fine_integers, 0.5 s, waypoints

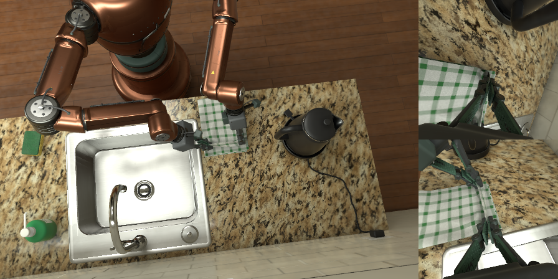R 703 -282 951, 50 30 -81, 70 -70 17, 2. L 791 -182 951, 41 -21 -89, 63 -63 44, 2. Camera 852 -467 2238, -12 16 -98, 79 62 0
70317,-28173,95092,-26681,-11878,-9384,205,79120,-18230,95148,25159,10911,4244,223

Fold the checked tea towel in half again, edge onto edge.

67424,-25102,103652,-26997,-12008,-8942,30,76456,-14843,103502,25288,10779,3364,24
